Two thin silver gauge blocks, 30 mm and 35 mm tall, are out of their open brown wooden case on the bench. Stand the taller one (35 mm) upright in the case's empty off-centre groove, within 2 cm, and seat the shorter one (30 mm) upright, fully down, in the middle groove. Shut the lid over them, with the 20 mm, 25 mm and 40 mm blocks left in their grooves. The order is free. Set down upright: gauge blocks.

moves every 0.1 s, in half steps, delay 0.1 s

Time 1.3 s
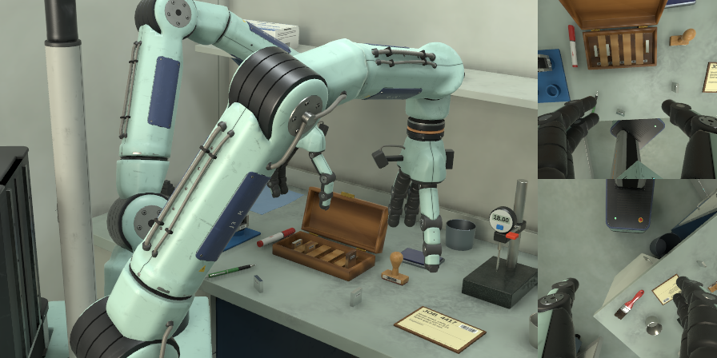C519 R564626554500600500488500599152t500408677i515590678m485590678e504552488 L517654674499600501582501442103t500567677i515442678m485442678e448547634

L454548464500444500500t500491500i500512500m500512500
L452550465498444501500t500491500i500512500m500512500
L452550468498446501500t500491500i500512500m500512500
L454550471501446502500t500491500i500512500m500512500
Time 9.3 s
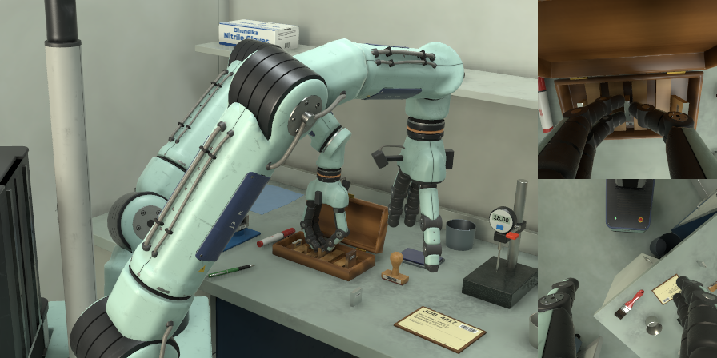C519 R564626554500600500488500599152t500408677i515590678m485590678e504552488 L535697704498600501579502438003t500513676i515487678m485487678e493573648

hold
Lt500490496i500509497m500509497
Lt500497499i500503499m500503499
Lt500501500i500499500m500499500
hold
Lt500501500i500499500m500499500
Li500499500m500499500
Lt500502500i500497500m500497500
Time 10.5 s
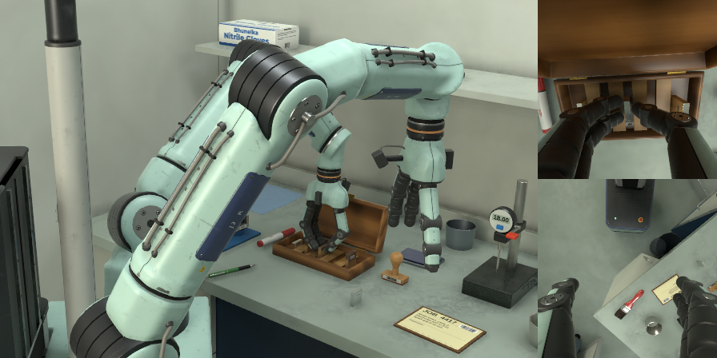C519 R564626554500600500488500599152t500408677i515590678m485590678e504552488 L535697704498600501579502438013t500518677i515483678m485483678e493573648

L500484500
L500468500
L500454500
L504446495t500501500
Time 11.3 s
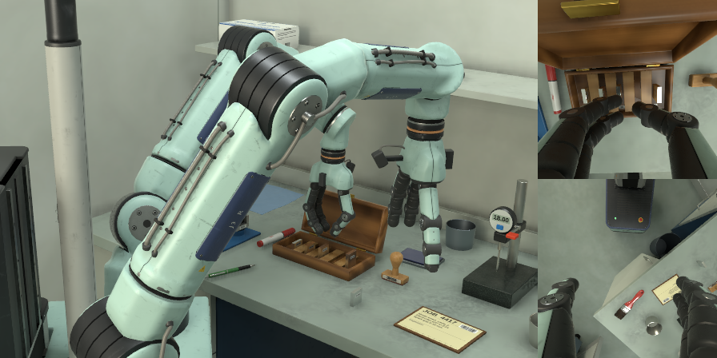C519 R564626554500600500488500599152t500408677i515590678m485590678e504552488 L537683698499600501579502438014t500519677i515483678m485483678e488565642

L525498398
L526498400
L529500400
L530504402e502486469
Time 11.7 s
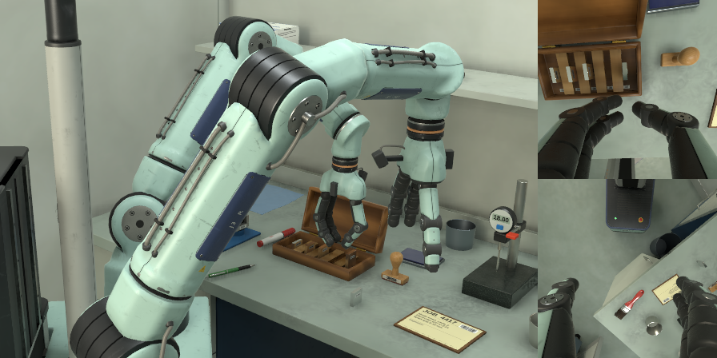C519 R564626554500600500488500599152t500408677i515590678m485590678e504552488 L543681674499600502579502438014t500519677i515483678m485483678e487559632

L528504403e503488470
L525502405e505488466
L521508413e511492465
L519516424
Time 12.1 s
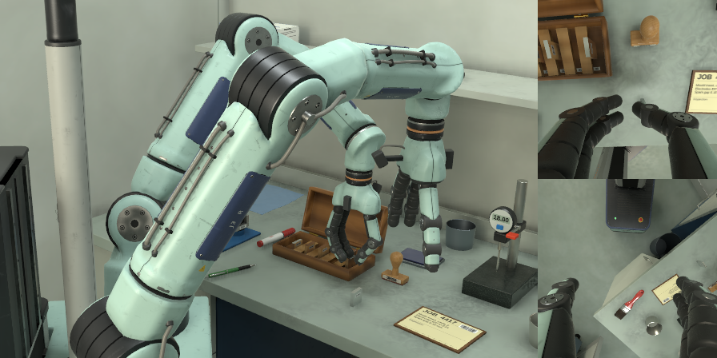C519 R563626554500600500488500599152t500408677i515590678m485590678e504552488 L549682654498600502579502438014t500519677i515483678m485483678e488556625

L515522449
L507524472
L502516489
hold
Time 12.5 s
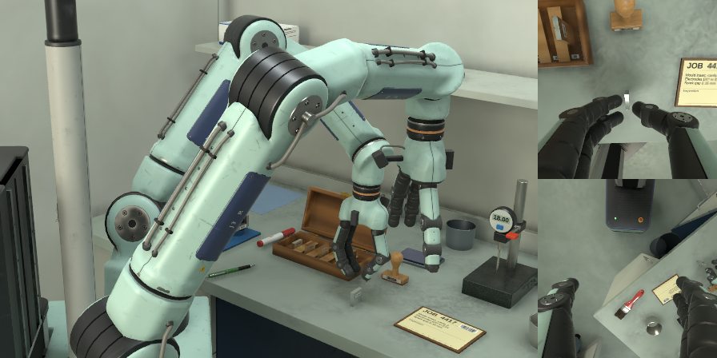C519 R564626554500600500488500599152t500408677i515590678m485590678e504552488 L552686645498600502579503438014t500519677i515483678m485483678e492557620

hold
L500518500t500501500i500499500m500498500
L500536500t500505500i500495500m500495500
L498544501m500495500
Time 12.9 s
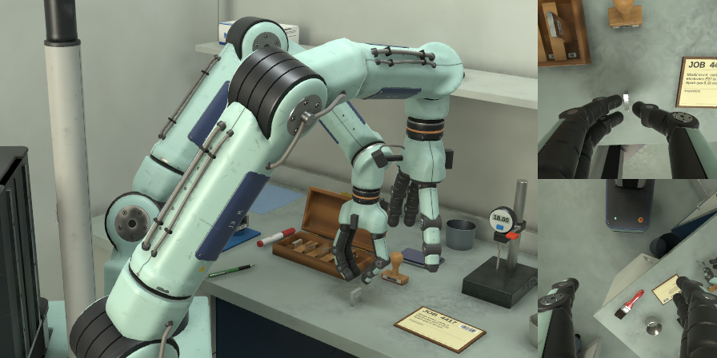C519 R563626554500600500488500599152t500408677i515590678m485590678e504551488 L552690644498600501579502438015t500520677i515482678m485482678e493557620

L497540502t500504500i500496500m500496500
L496530501
L497520500i500499500
hold
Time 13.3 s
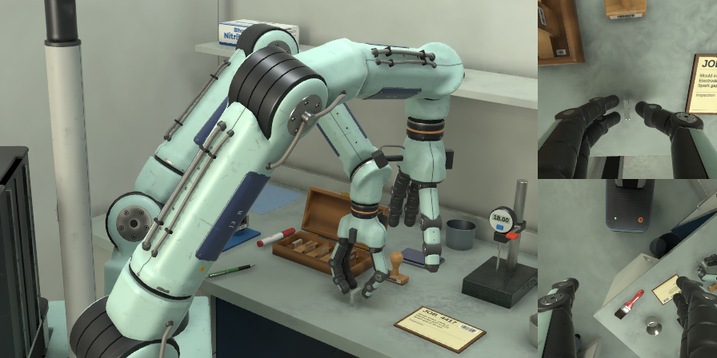C519 R564626554500600500488500599152t500408677i515590678m485590678e504551488 L551697645498600501579502438024t500524677i515478678m485477678e498561621

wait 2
L500500500
Lt500498500i500502500m500503500
Lt500495500i500506500m500506500
Lt500495500
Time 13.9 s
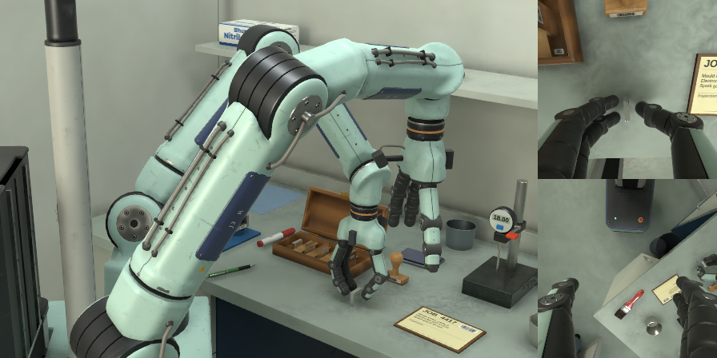C519 R564626554500600500488500599152t500408677i515590678m485590678e504551488 L551698645498600501579502438024t500524677i515478678m485478678e498561621

Lt500495500i500506500m500506500
Lt500495500i500506500m500506500
Lt500495500i500506500m500506500
Lt500495500i500506500m500506500
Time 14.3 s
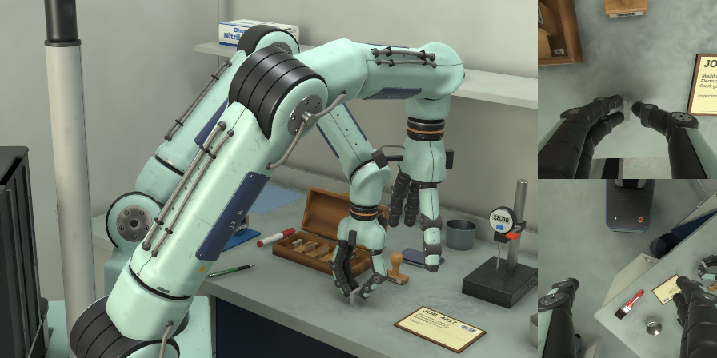C519 R564626554500600500488500599152t500408677i515590678m485590678e504552488 L551698645498600501579502438011t500518677i515485678m485485679e498561621

Lt500499500i500503500m500502500
Lt500495498i500505498m500505498
Lt500489495i500508496m500509496
L500498500t500485492i500511494m500512494
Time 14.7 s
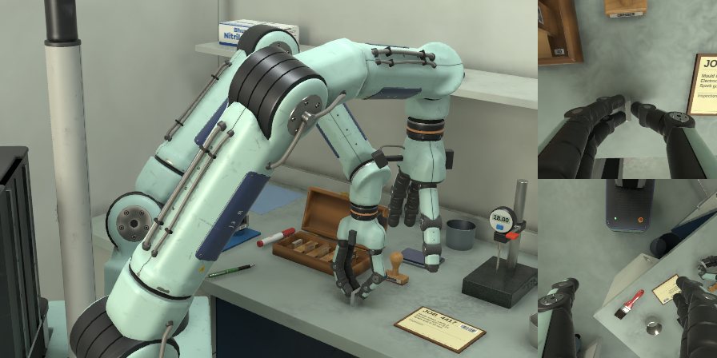C519 R564626554500600500488500599152t500408677i515590678m485590678e504551488 L551698645498600501579502438006t500516677i515488679m485487679e498561621

L499480498t500485493m500511495
L499460498i500512495m500512495
L501440502
L500430510
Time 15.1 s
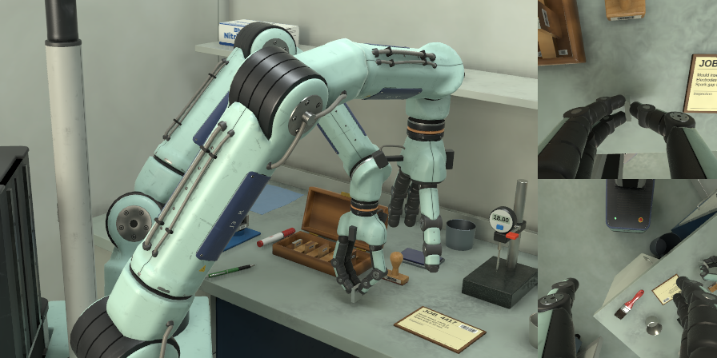C519 R564626554500600500488500599152t500408677i515590678m485590678e504552488 L551694645498600501579502438003t500514676i515488678m485488678e496559621

L497442540
L493462575
L487484598
L486494607
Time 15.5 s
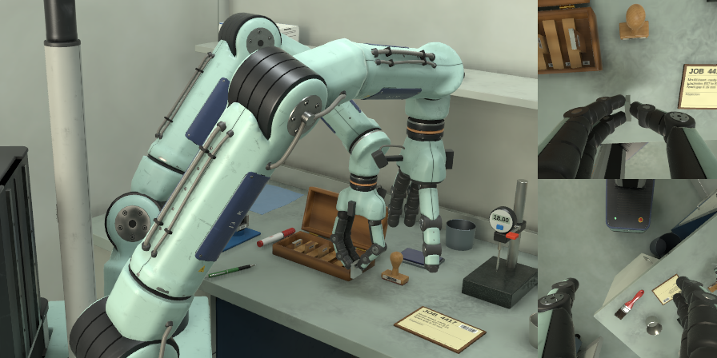C519 R563626554500600500488500599152t500408677i515590678m485590678e504552488 L551683650499600501579502438003t500514676i515488678m485488678e489556623

L485498608
L485498608
L486500609
L487502608
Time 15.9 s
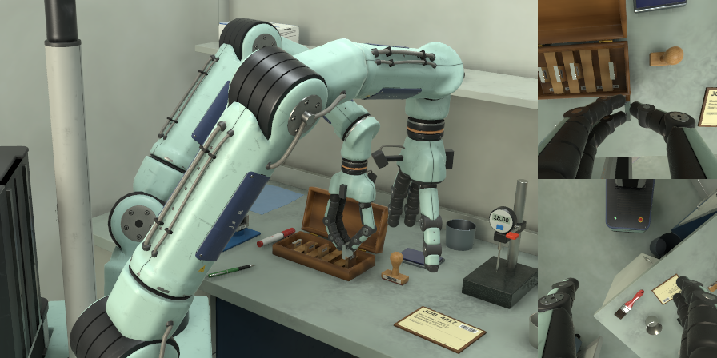C519 R564626554500600500488500599152t500408677i515590678m485590678e504551488 L547681675498600501579502438003t500514676i515488678m485488678e490560632

L489520590
L490538564
L493546535
L497540512
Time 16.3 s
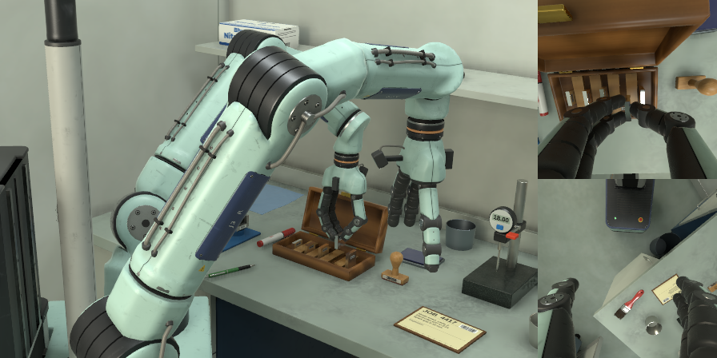C519 R563626554500600500488500599152t500408677i515590678m485590678e504551488 L545684693498600501579502438003t500514676i515488678m485488678e493568641

L497522500
hold
hold
hold
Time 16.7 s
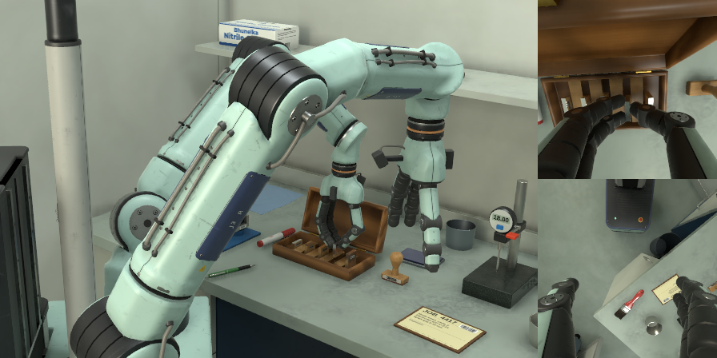C519 R564626554500600500488500599152t500408677i515590678m485590678e504551488 L544691696498600501579502438003t500514676i515488678m485488678e495570643

L500500500
L498500504500502500500
L495502506500506500500
L495504506500508500500
L498502504
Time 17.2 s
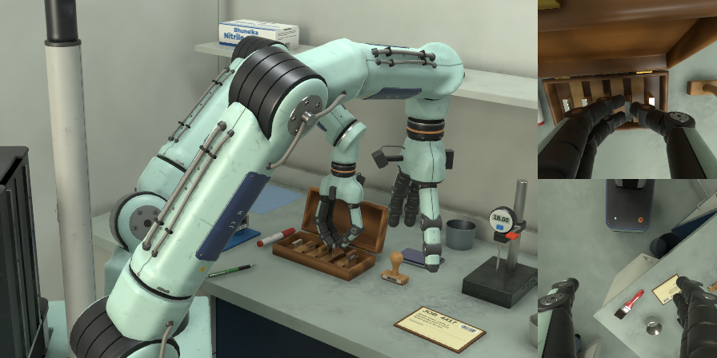C519 R564626554500600500488500599152t500408677i515590678m485590678e504552488 L543691697498600501577502437003t500514676i515488678m485488678e495570643

hold
hold
hold
L499506498500496500500
L500512497500492500500
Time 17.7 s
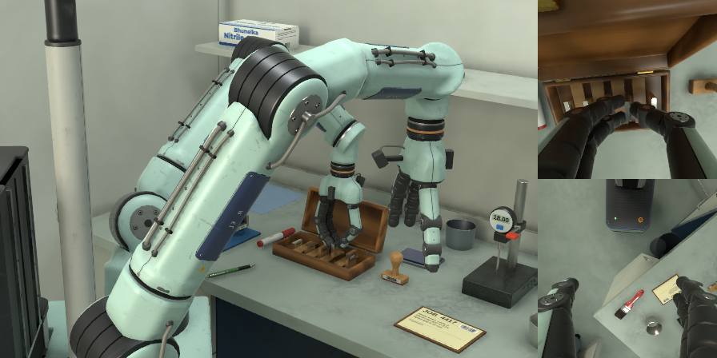C519 R564626554500600500488500599152t500408677i515590678m485590678e504551488 L543692697498600501576502435003t500514676i515488678m485488678e495571643

L500514497
L500514500
L500514500
L500512500
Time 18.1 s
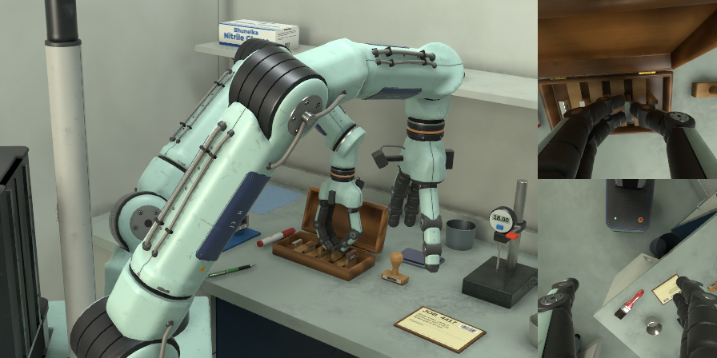C519 R564626554500600500488500599152t500408677i515590678m485590678e504551488 L543695697498600501578502438003t500514676i515488678m485488678e496572644

hold
L499502498
hold
hold
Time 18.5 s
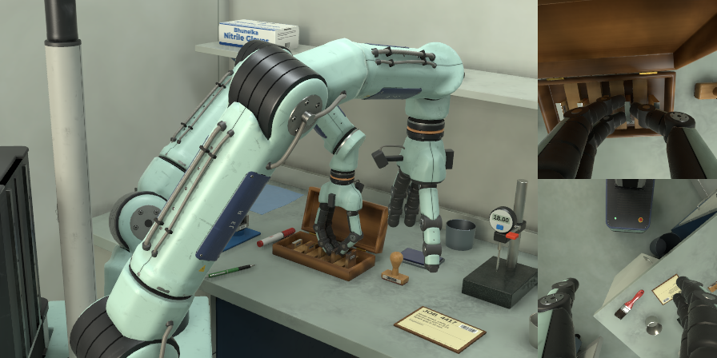C519 R564626554500600500488500599152t500408677i515590678m485590678e504551488 L543696697498600501578502438003t500514676i515488678m485488678e497573644

Lt500493498i500506498m500506498
Lt500500499i500501500m500501500
Lt500501500i500499500m500499500
hold
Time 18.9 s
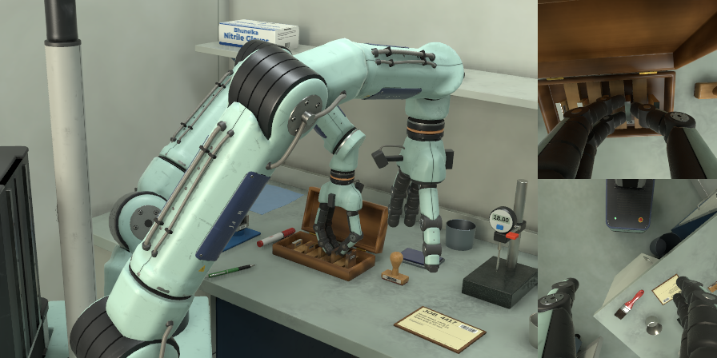C519 R564626554500600500488500599152t500408677i515590678m485590678e504551488 L543696697498600501578502438005t500515676i515488678m485488678e497573644

Lt500500499i500499500m500499500
Lt500501500i500499500m500499500
Lt500502500i500497500m500497500
Lt500502500
hold
Li500498500m500498500
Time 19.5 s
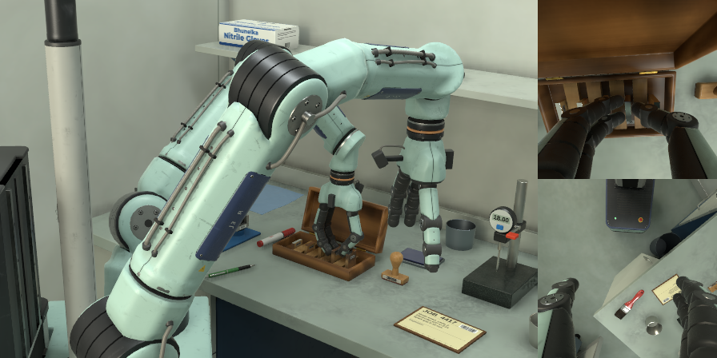C519 R564626554500600500488500599152t500408677i515590678m485590678e504552488 L543696697498600501578502438011t500518676i515485678m485485678e497573644

L500490500
L500474500t500500501
L500458500502504499500
L498450501502510499500
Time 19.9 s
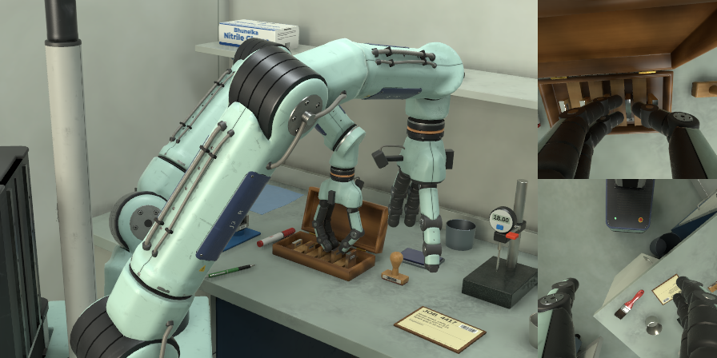C519 R564626554500600500488500599152t500408677i515590678m485590678e504552488 L543694697498600501578502438013t500519676i515483678m485483678e496572643

L494450502502524499500
L495458504503542500500
L494466502504552502500
L495472504504556499500
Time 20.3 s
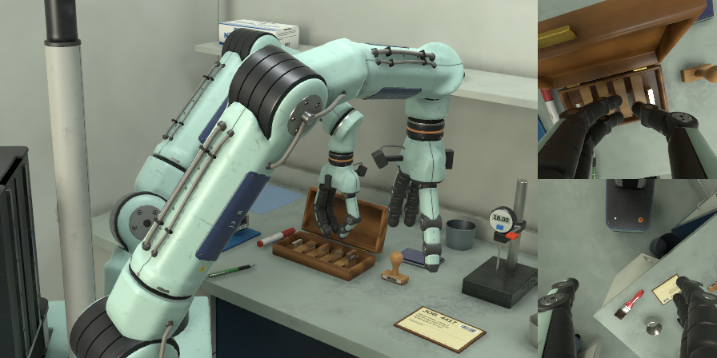C519 R563626554500600500488500599152t500408677i515590678m485590678e504552488 L542683697500600504562503422013t500519677i515483678m485483679e490566642

L494474505506558498500
L494474505506558498500
L492476503503556498500
L492478503503556498500
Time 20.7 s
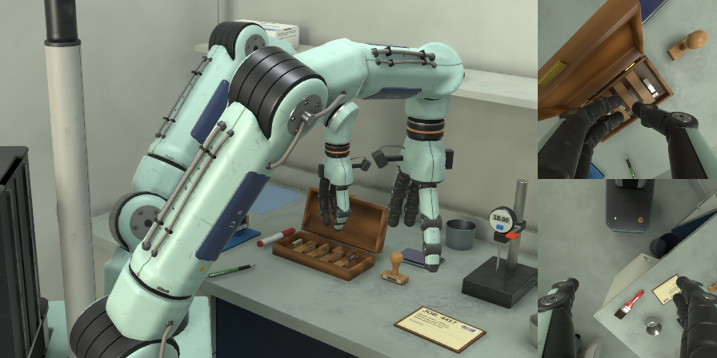C519 R563626554500600500488500599152t500408677i515590678m485590678e504552488 L541678698503600507524506403013t500519677i515483678m485483679e484562642

L492476503502556496500
L491476504502556496500
L492478506502558496500
L494478505504558495500
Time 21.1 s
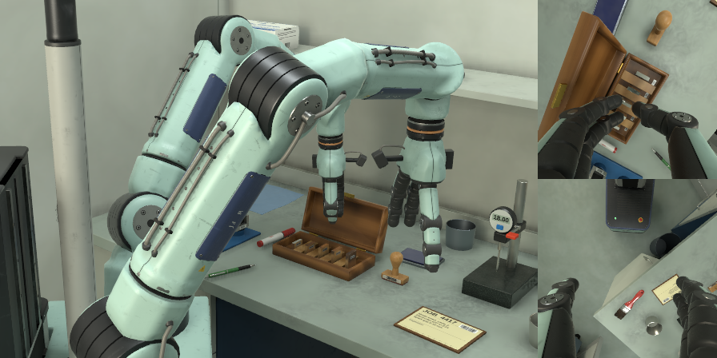C519 R564626554500600500488500599152t500408677i515590678m485590678e504552488 L540673699508599507488508401013t500519677i515483678m485483679e476559644

L494480505502554496500
L494480505502550496500
L495484504499540496500
L497488502499530496500
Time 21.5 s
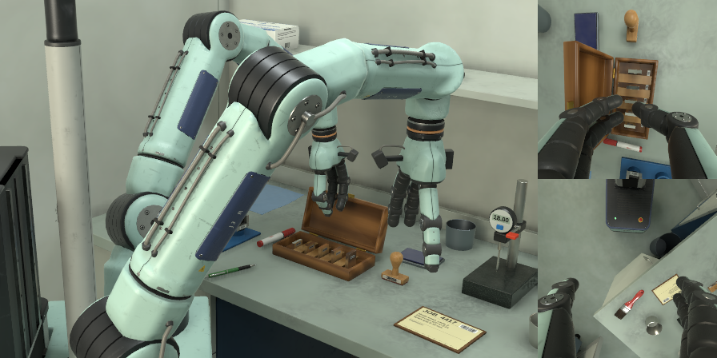C519 R564626554500600500488500599152t500408677i515590678m485590678e504552488 L538669700514599504447511416013t500519677i515483678m485483679e470558645

L498492501499518498500
L498498501500508500500
hold
hold
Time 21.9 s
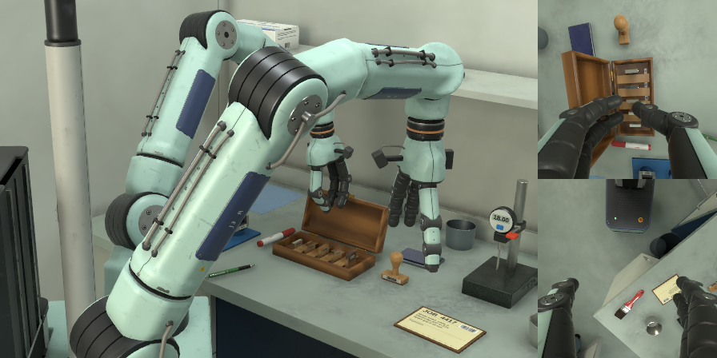C519 R564626554500600500488500599152t500408677i515590678m485590678e504551488 L538667700516599502438512422013t500519677i515483678m485483679e468558646

hold
L505488511500500497500t500501500i500499500m500499500
L512478526501500494500t500504500i500495500m500495500
L519466543502500489500t500508500i500492500m500492500
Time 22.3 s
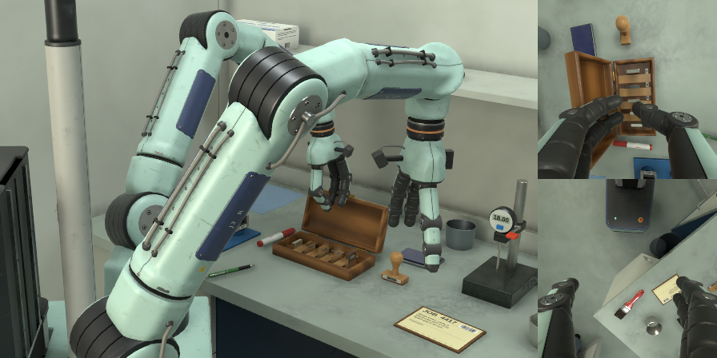C519 R564626554500600500488500599152t500408677i515590678m485590678e504551488 L539666702517599503438513422014t500519677i515482678m485482679e468558646

L524462557502500486500t500510500i500490500m500489500
L532476564502502489500t500511500i500489500m500489500
L539498563501502492500t500511500i500488500m500488500
L544520557t500512500i500488500m500488500
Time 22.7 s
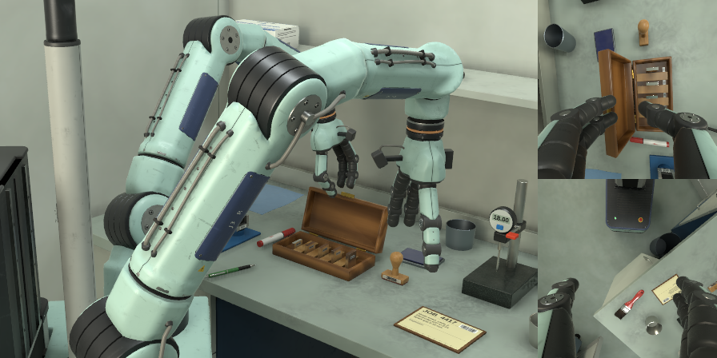C519 R563626554500600500488500599152t500408677i515590678m485590678e504551488 L543660712524597503439518423034t500529677i515473678m485472679e470561650

L541532549t500512500i500488500m500488500
L525548531t500510500i500490500m500490500
L507558512
L492558496
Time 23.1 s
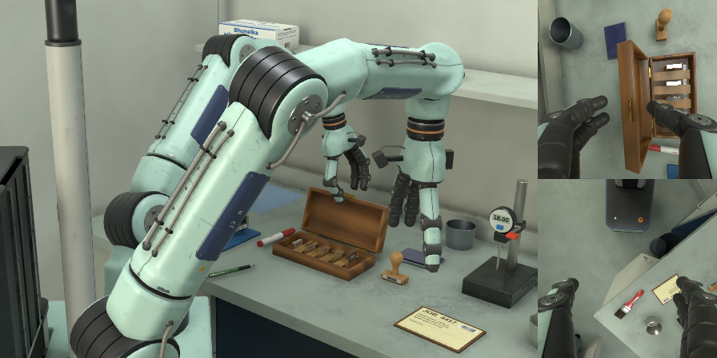C519 R564626554500600500488500599152t500408677i515590678m485590678e504551488 L552668723525597503439518423064t500544677i515458678m485457679e478571657

L487552485
L490540483
L491528484
L494516492
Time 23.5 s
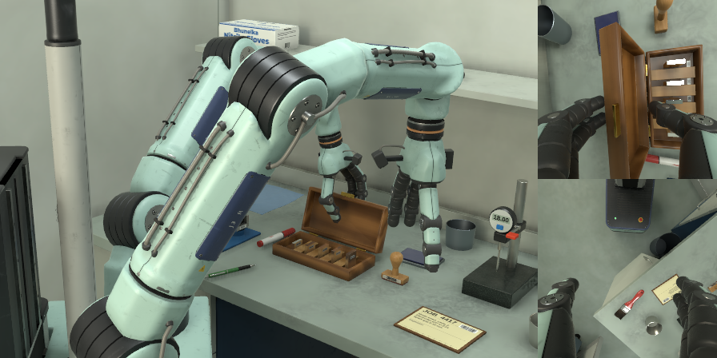C519 R564626554500600500488500599152t500408677i515590678m485590678e504551488 L549679720526597504439519423068t500546677i515456678m485456679e479572658

hold
hold
hold
L492484489t500496500i500504500m500504500
L484472477t500495500i500505500m500505500
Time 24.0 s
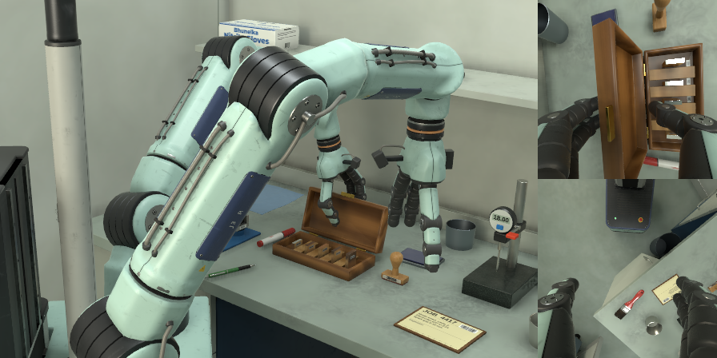C519 R564626554500600500488500599152t500408677i515590678m485590678e504552488 L549680719526597504439519423068t500546677i515456678m485456679e478572658

L474468464t500495500i500505500m500505500
L467474455t500494500i500500499m500506500
L462480451t500499499i500501499m500501499
L461486449502500499500t500496499i500503499m500503499
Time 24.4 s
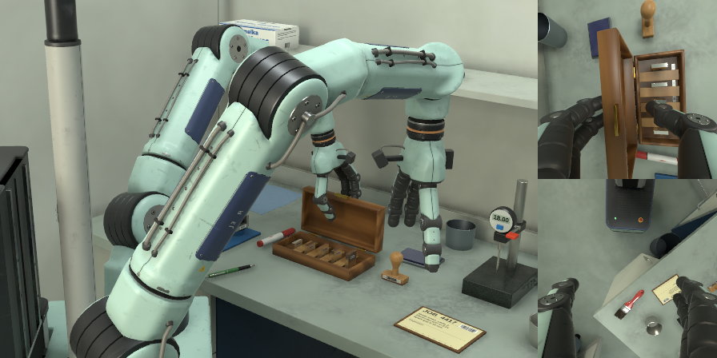C519 R564626554500600500488500599152t500408677i515590678m485590678e504552488 L544674713526596504439520423058t500540677i515459678m485461679e472565653

L461500449510500493500t500492498i500508499m500506498
L459514451516500488500t500485497i500513499m500512498
L464524457518500484500t500486497i500512498m500512498
L472530466521500482500t500505501i500499501m500498501
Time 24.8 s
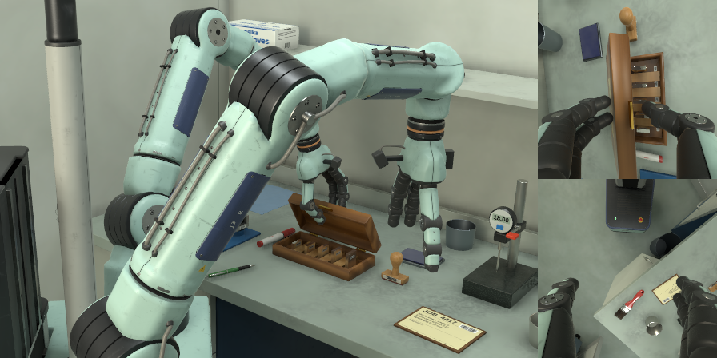C519 R564626554500600500488500599152t500408677i515590678m485590678e504552488 L537674704530595509440526424047t500534676i515464677m485465677e462556646

L477536472521500482500t500510503
L478538474521500482500t500511503m500493502
L481540477523500484500m500497501
L482540479521500485500
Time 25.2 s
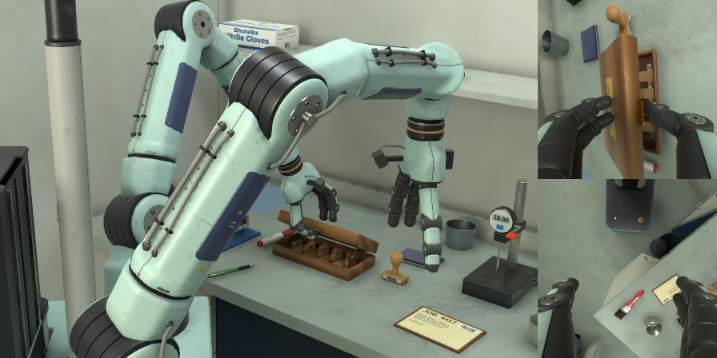C519 R564626554500600500488500599152t500408677i515590678m485590678e504552488 L531681696543587525445547431048t500537677i515466678m485466678e456553644

L486540481518500484500e508516524
L488536484517500485500m500501500e518520524
L493532488513500488500t500499499
L492524489510500493500t500498499
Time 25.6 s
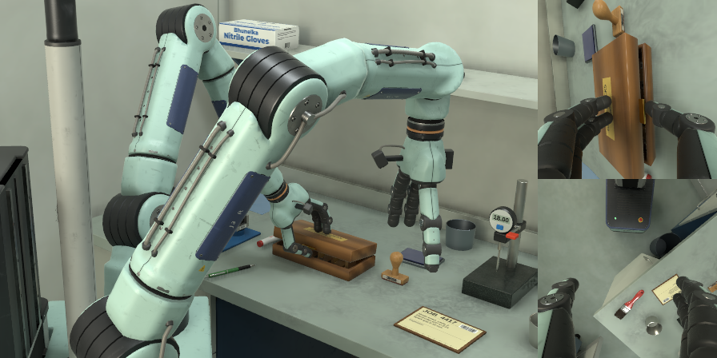C519 R563626554500600500488500599152t500408677i515590678m485590678e504551488 L528690692552577536451562438052t500539677i515465678m485465678e457556648

L485514483505500496500
L482496479t500497499
L482476479502500499500t500498500
L487458485t500499500
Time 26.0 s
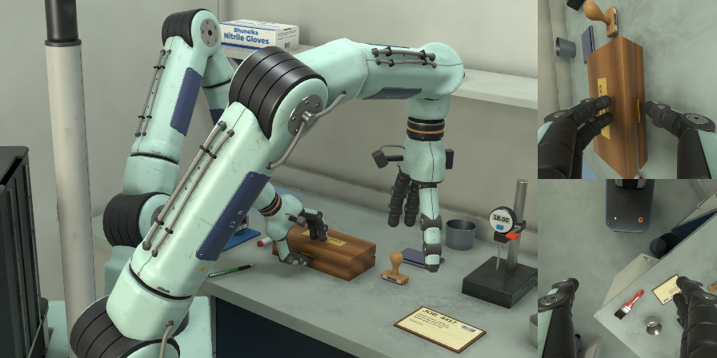C519 R564626554500600500488500599152t500408677i515590678m485590678e504552488 L526693689554574540454566441050t500538677i515465678m485465678e458558650

L490448490
L494438492
L494432492
L496436491
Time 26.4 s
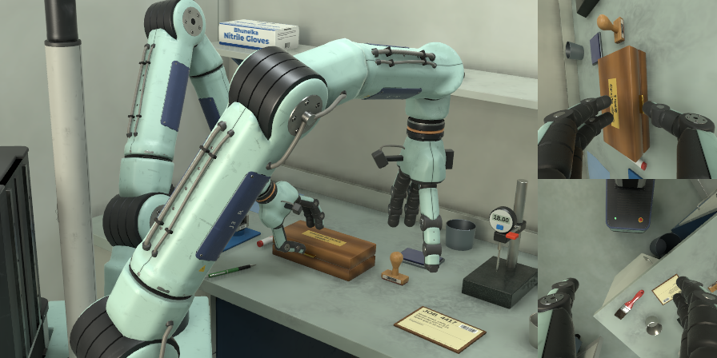C519 R564626554500600500488500599152t500408677i515590678m485590678e504552488 L523682686555573541454567441048t500536676i515465678m485465678e450551641

L496450495
L499470498
L500488500
hold
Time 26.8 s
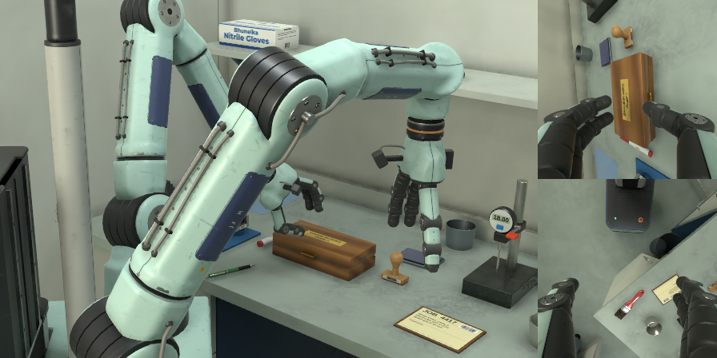C519 R563626554500600500488500599152t500408677i515590678m485590678e504552488 L522672685555573541454567441048t500536676i515465678m485465678e441546632

hold
hold
hold
hold
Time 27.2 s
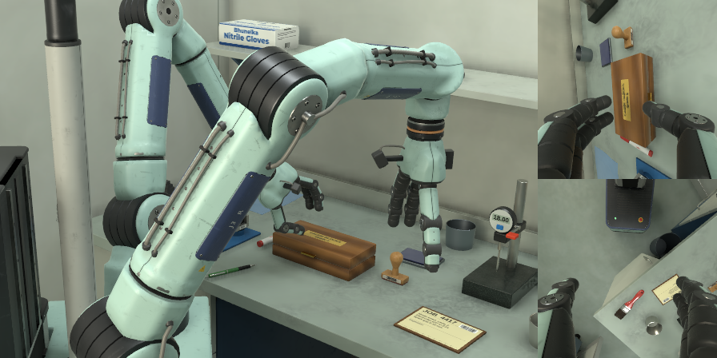C519 R564626554500600500488500599152t500408677i515590678m485590678e504552488 L522671685555573540454567441048t500536676i515465678m485465678e441546632

hold
hold
hold
hold
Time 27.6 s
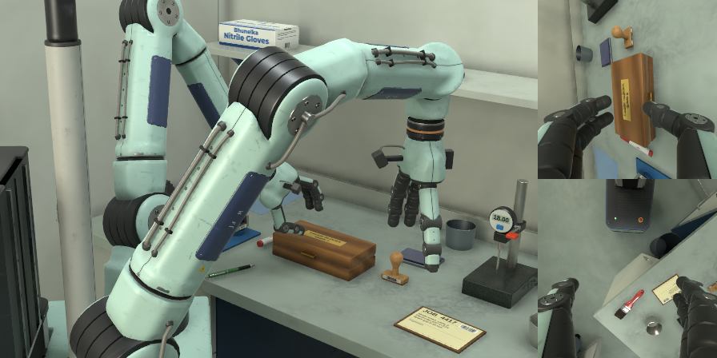C519 R564626554500600500488500599152t500408677i515590678m485590678e504552488 L522671685555573540454567441048t500536676i515465678m485465678e441546632

done
